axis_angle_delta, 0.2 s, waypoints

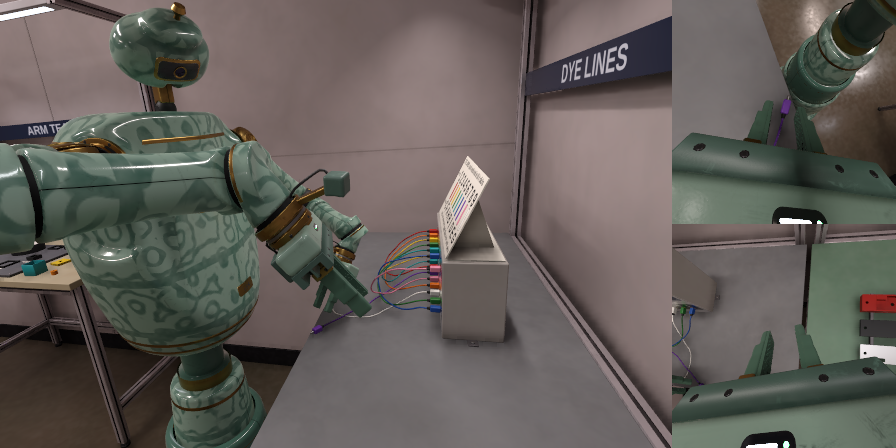R 445 -231 306, 59 17 -79, 26 -97 -1, 30. L 271 150 70, -30 -53 -79, -86 51 -1, 30. Base. Camera 531 -637 528, -25 93 -28, 97 23 -8

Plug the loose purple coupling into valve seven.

right position: 0.0 0.0 0.0; rotation: -0.99 -0.13 0.01 0.4
left position: -0.2 -0.2 -1.0; rotation: 0.27 0.47 0.84 0.5
base: 0.0 0.0 0.0
